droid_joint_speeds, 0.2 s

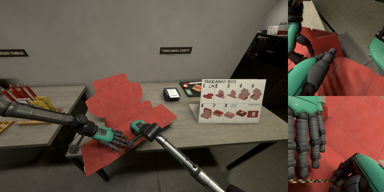R joints 15 16 -40 101 10 -55 14, 461 14 798, 13 8 -99, 85 51 15, 5, tips 15 37 123, 21 57 125, 4 57 125, -13 58 121, -27 60 110. L joints -68 143 25 103 163 -20 -95, 391 164 807, -1 9 -100, -3 100 9, 27, tips 56 -104 75, 26 -141 100, 4 -150 106, -18 -145 97, -40 -123 85. Torso joints 303. Base. Head -5 35. Camera 115 -7 1370, 78 -7 -63, -9 -100 1

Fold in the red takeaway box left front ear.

[0.00, 0.00, 0.00, 0.00, 0.00, 0.00, 0.00, 0.76, 0.000, 0.000, 0.000, 0.000, 0.000, 0.000, 0.000, 0.000, 0.000, 0.000, 0.000, 0.000, 0.000, 0.000, 0.000, 0.04, -0.10, -0.07, 0.11, -0.01, 0.11, 0.04, 0.70, 0.000, 0.000, 0.000, 0.003, -0.004, -0.012, 0.000, 0.000, 0.000, 0.000, 0.000, 0.000, 0.000, 0.000, 0.000, 0.000, 0.000, 0.000, 0.00, 0.00, 0.00]
